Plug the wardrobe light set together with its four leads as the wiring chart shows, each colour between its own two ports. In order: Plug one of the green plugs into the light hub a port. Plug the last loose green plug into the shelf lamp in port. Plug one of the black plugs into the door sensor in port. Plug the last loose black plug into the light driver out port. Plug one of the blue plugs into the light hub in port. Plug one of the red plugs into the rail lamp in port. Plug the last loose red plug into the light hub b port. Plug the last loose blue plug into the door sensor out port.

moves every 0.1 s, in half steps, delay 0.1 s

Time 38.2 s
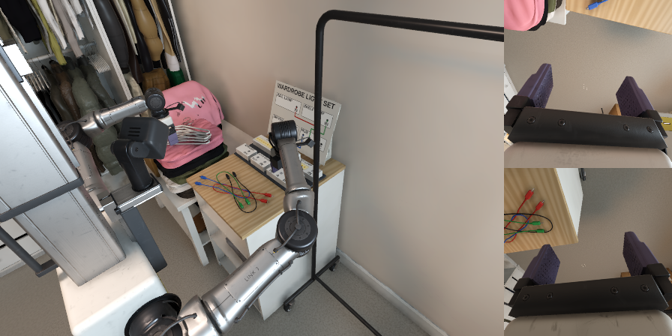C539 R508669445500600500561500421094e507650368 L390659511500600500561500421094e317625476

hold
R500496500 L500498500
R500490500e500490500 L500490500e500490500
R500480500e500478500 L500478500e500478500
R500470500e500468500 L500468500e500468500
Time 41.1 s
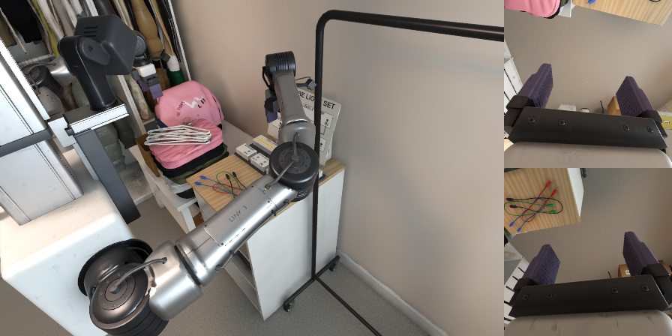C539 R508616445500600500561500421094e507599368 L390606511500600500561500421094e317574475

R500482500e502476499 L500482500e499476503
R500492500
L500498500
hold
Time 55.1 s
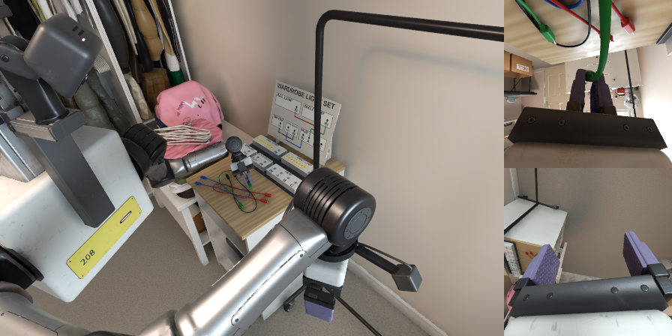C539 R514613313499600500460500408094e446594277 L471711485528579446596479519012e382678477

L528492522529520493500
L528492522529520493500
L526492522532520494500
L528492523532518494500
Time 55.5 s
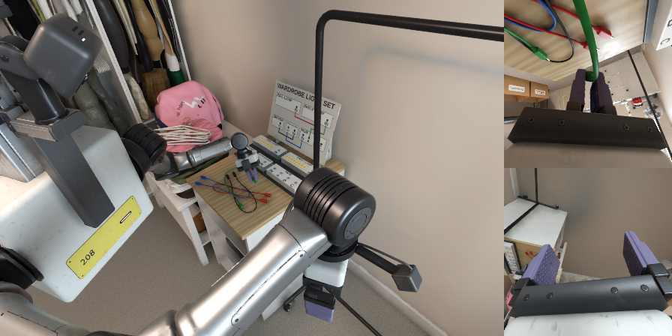C539 R514613313499600500460500408094e446594277 L476709490525588461596472499012e386674483

L528490523529518493500
L528490523529520493500
L528490523529520493500
L530490523529520493500
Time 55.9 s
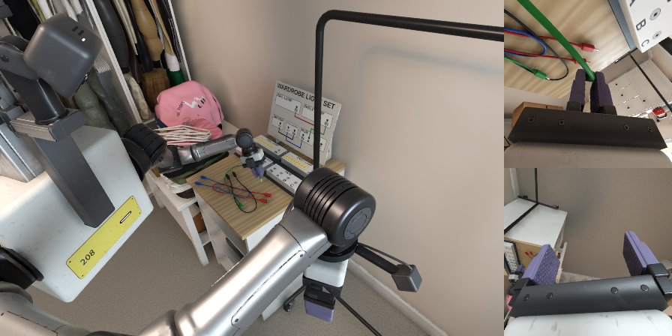C539 R514613313499600500460500408094e446594277 L482707495525594478593470479012e390670489

L530492523529520493500
L528492523530520495500
L528490523530520495500
L528488523529520493500
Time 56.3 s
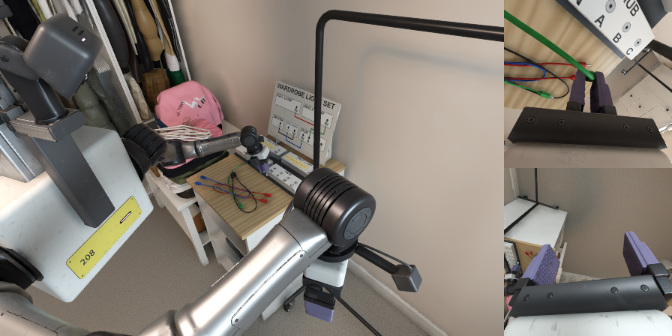C539 R514613313499600500460500408094e446594277 L489705500527596495587473458012e394666493

L526488524529520493500
L528488523529520493500
L531488525529520493500
L531488525531518492500
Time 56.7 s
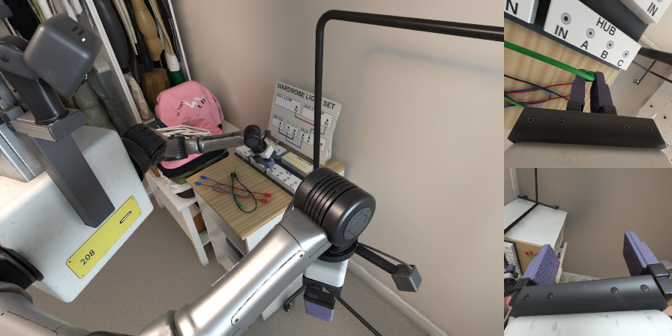C539 R514613313499600500460500408094e446594277 L495702505533594512578480441012e398662496

L530490523531518492500
L527502520528518494500
L524516519526518494500
L519536516522516496500
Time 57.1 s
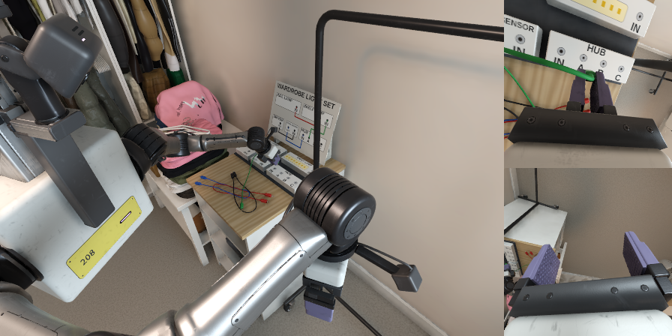C539 R514613313499600500460500408094e446594277 L501702510540588527568491427012e401659498

L516548513519512495500
L510544509514508497500
L504532505508506499500e503504497
L501516502504504499500
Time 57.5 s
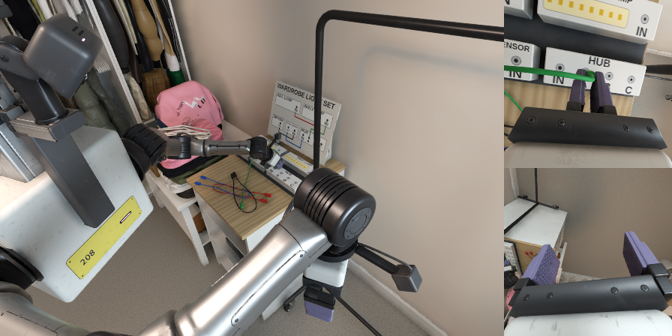C539 R514613313499600500460500408094e446594277 L504711513544583534562499421012e402662497

hold
hold
hold
L500512500
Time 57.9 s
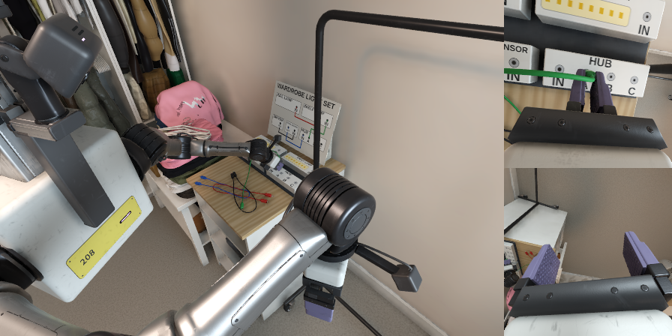C539 R514613313499600500460500408094e446594277 L504712513545582535561500420012e402662497

L497526499
L497526497
L497516499
L503508501
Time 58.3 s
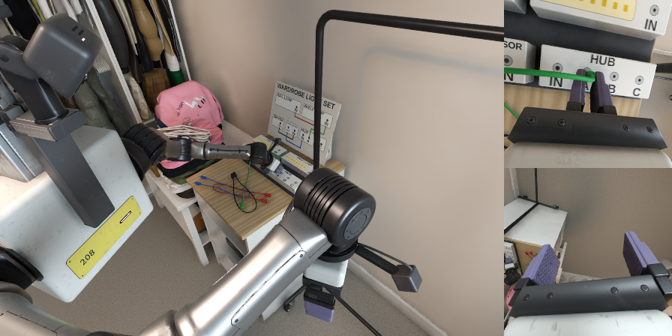C539 R514613313499600500460500408094e446594277 L504717513545582534561500421012e402663496

L505506502
hold
L503504503
L503504501
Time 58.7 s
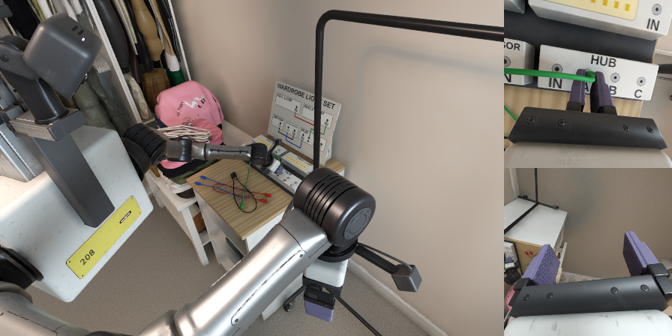C539 R514613313499600500460500408094e446594277 L504717513545582535561500421012e403664495

L503504501
hold
hold
hold
L503510501
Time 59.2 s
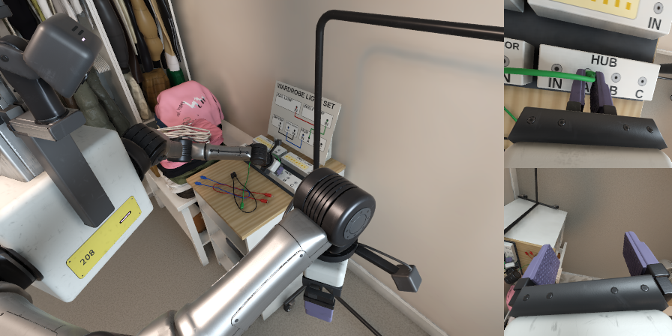C539 R514613313499600500460500408094e446594277 L504718513545582535561500421012e403664495

L502518499
L502520499
L504520500
L503518501
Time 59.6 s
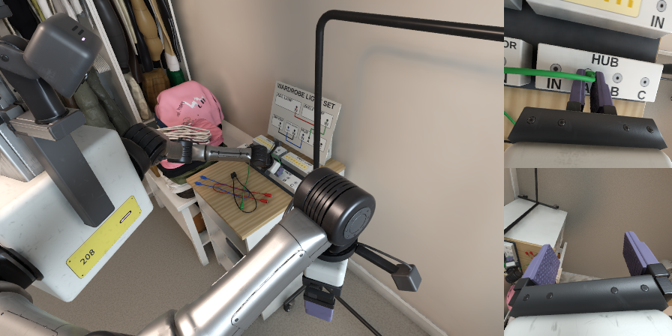C539 R514613313499600500460500408094e446594277 L504720513545582535561500421012e403665494

hold
L502504499
L502498499
L502496499
hold
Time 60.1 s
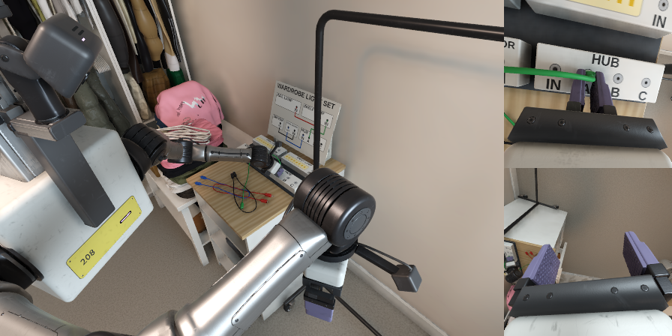C539 R514613313499600500460500408094e446594277 L504720513545582535561500421012e403665494

hold
L502496499500500500514
hold
hold
hold
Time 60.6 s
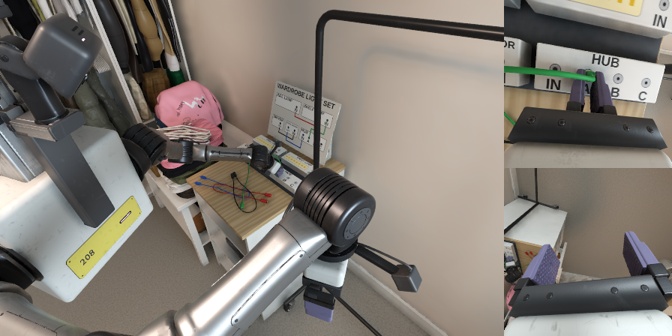C539 R514613313499600500460500408094e446594277 L504720513544583535561500421012e404665495

hold
hold
hold
L500500500
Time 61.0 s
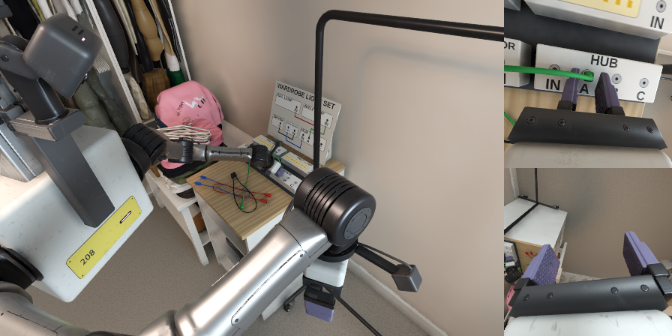C539 R514613313499600500460500408094e446594277 L505720513545582535561500421026e404665495

hold
hold
L494494496
L486484490
L476470481498498501500
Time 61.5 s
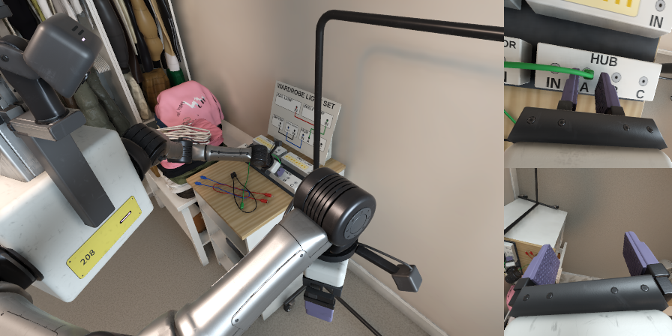C539 R514613313499600500460500408094e446594277 L504719512545582535561500421026e403665495

L469456475494496502500e468482512
L461442472488494507500
L460436474482492509500
L464448478476490511500
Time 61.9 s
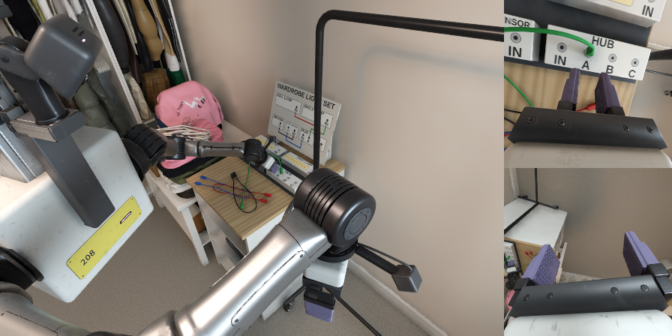C539 R514613313499600500460500408094e446594277 L496708507541586531564497423026e397661497

L466468479472488515500
L469486482470486516500
L471500485470486516514
L471506485470486518500
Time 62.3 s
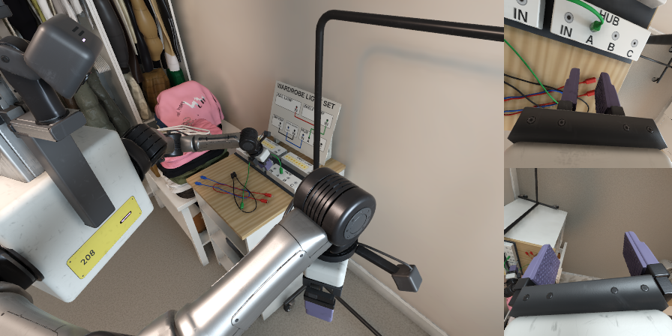C539 R514613313499600500460500408094e446594277 L489702503530594515571489431026e393659498

L471506485470486518500
L471506485470484516500
L468506484470484516500
L468506482470486516500
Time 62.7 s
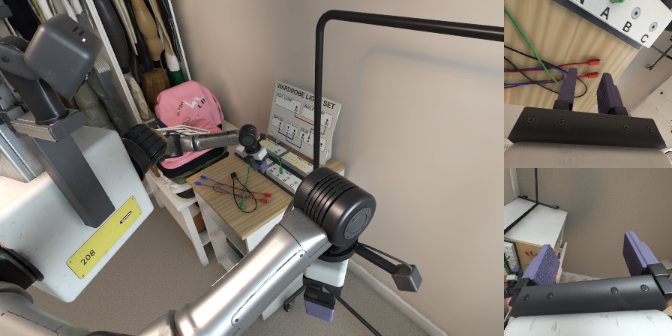C539 R514613313499600500460500408094e446594277 L483703499518598496580484442036e393660497

L468504484470486516500e494502496
L470502484470486516500e495502498
L469502486470486516500e494504496
L468504484470486516500
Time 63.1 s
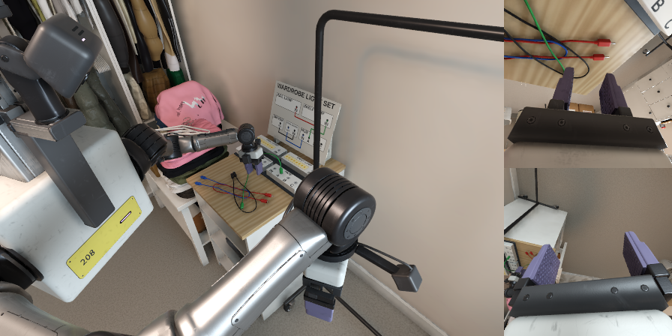C539 R514613313499600500460500408094e446594277 L476704496507597475587482455040e391661496

L468504484470486516500
L471502485470486516500
L472500487470486516500
L471500485470486516500
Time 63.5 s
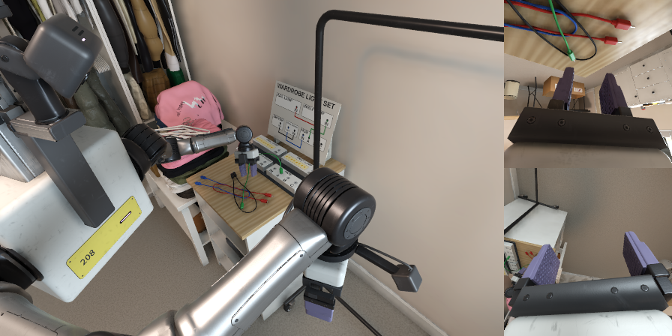C539 R514613313499600500460500408094e446594277 L469705493500589454594484469040e390663495

L470500484470486516500
L470500484470486518500e487498499
L470502484472486517500e485486506
L473512487472486515500e487494501
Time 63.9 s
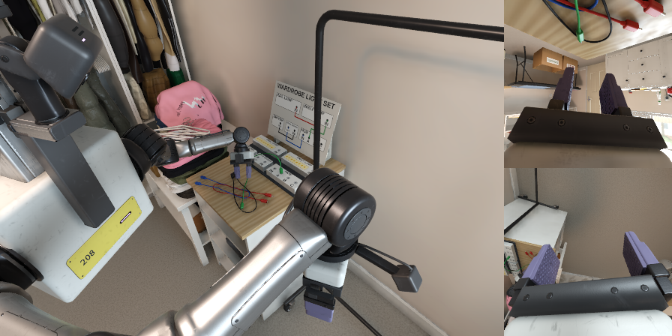C539 R514613313499600500460500408094e446594277 L463705489496576435598490482040e388664493

L479526484473486513500e496512489
L488542481476488511500e506518487
L495554482481492512500e515508499
L500548489486494508500e518506502
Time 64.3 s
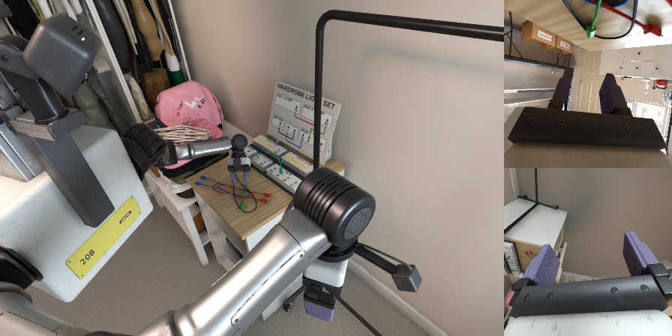C539 R514613313499600500460500408094e446594277 L459712485496562422600497493040e386665492

L500536494491496505500
L500520496
hold
L500500500500500500500
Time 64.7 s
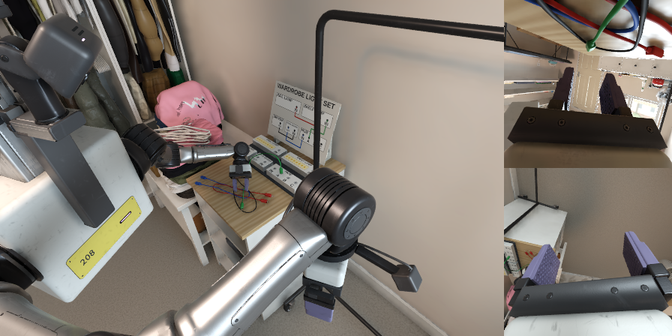C539 R514613313499600500460500408094e446594277 L459718484496557418600501495040e389667491

hold
hold
hold
L500510494500496500481
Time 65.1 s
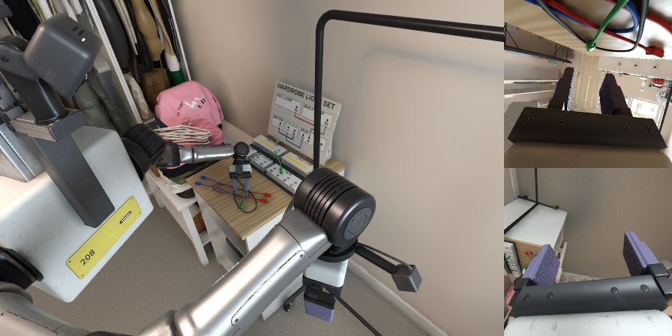C539 R514613313499600500460500408094e446594277 L459718484496557418600501495040e389667491

L499522487500494500500
L497534480500492500500
L496540478500492500500
L498538484500494500500
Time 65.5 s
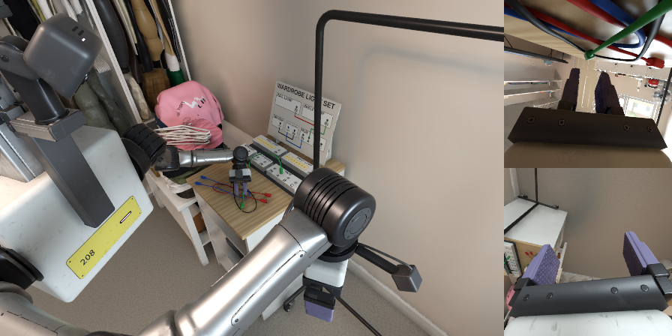C539 R514613313499600500460500408094e446594277 L459724481500557418600501500021e388669489

L501530491
L501520497
L499514498
L499508492
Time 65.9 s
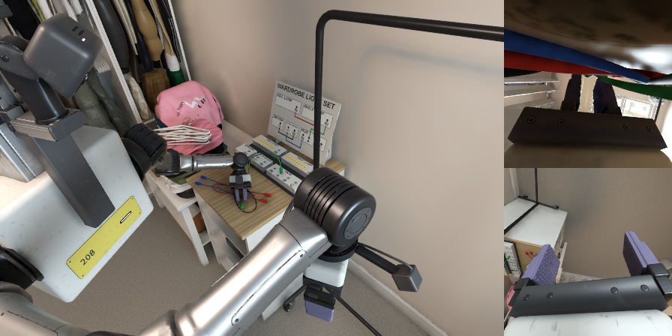C539 R514613313499600500460500408094e446594277 L459730479501557418600501502021e389672486

L501504487
L502502484
L500500483
L500500483
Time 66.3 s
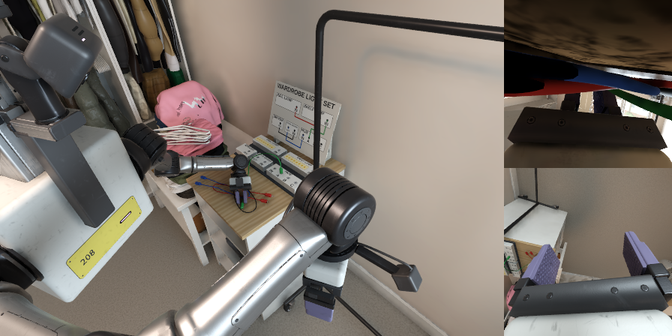C539 R514613313499600500460500408094e446594277 L459730476501557418600501502021e388673485

L499500487
hold
hold
L500500500500498500479
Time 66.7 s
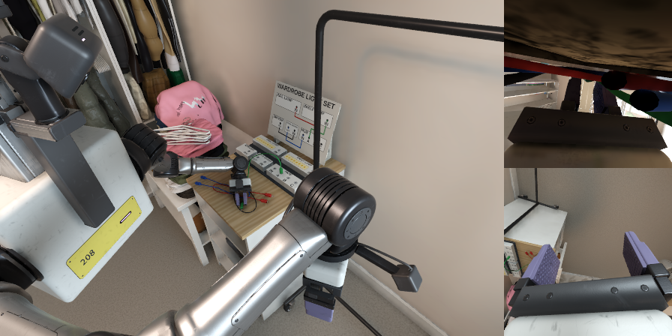C539 R514613313499600500460500408094e446594277 L459730474501557418600501502021e387673484

L500500500
L500500500500500500500
hold
hold
